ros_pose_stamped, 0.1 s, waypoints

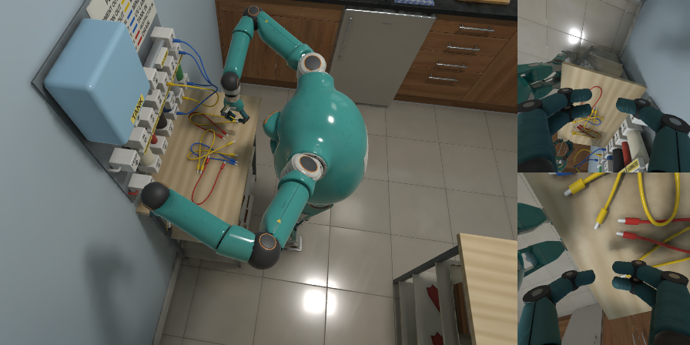R 331 -137 941, -4 1 -100, 94 -33 -4, 21, tips 0 -20 130, 12 19 131, -12 18 131. L 414 408 1131, 5 -17 -98, 97 25 0, 30, tips 0 25 129, 12 -23 130, -12 -23 131. Base. Camera 94 749 2109, 7 -48 -88, -99 -15 0
right_pose: {position: {x: 0.3310, y: -0.1373, z: 0.9405}, orientation: {x: -0.816, y: -0.577, z: 0.016, w: 0.016}}
right_gripper: {position: 0.0210}
right_thumb: {thumb_x: 0.0000, thumb_y: -0.0196, thumb_z: 0.1295}
right_index: {index_x: 0.0115, index_y: 0.0189, index_z: 0.1305}
right_middle: {middle_x: -0.0115, middle_y: 0.0181, middle_z: 0.1306}
left_pose: {position: {x: 0.4136, y: 0.4078, z: 1.1307}, orientation: {x: 0.609, y: 0.789, z: -0.052, w: 0.070}}
left_gripper: {position: 0.0304}
left_thumb: {thumb_x: 0.0000, thumb_y: 0.0246, thumb_z: 0.1291}
left_index: {index_x: 0.0115, index_y: -0.0227, index_z: 0.1303}
left_middle: {middle_x: -0.0115, middle_y: -0.0231, middle_z: 0.1307}
base: {forward: 0.0000, left: 0.0000, turn_left: 0.000}

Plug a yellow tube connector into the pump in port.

right_pose: {position: {x: 0.3258, y: -0.1548, z: 0.9289}, orientation: {x: -0.870, y: -0.492, z: 0.009, w: 0.010}}
right_gripper: {position: 0.0203}
right_thumb: {thumb_x: 0.0000, thumb_y: -0.0203, thumb_z: 0.1294}
right_index: {index_x: 0.0115, index_y: 0.0179, index_z: 0.1305}
right_middle: {middle_x: -0.0115, middle_y: 0.0179, middle_z: 0.1306}
left_pose: {position: {x: 0.4131, y: 0.4068, z: 1.1313}, orientation: {x: 0.609, y: 0.789, z: -0.051, w: 0.071}}
left_gripper: {position: 0.0301}
left_thumb: {thumb_x: 0.0000, thumb_y: 0.0249, thumb_z: 0.1299}
left_index: {index_x: 0.0115, index_y: -0.0225, index_z: 0.1303}
left_middle: {middle_x: -0.0115, middle_y: -0.0235, middle_z: 0.1310}
base: {forward: -0.0001, left: -0.0003, turn_left: 0.000}
